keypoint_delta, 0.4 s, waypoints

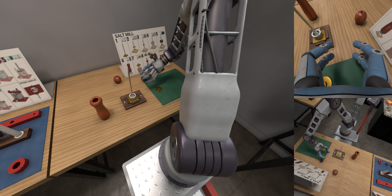R -17 411 540, -75 61 -24, -23 10 97, 50, tips 18 -33 146, 18 33 146, -18 34 146, -18 -33 146. Camera 483, 0 76 65, 100 0 0

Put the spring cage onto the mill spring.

R483512564489504521508508515t500501500i500499500m500499500r500501500
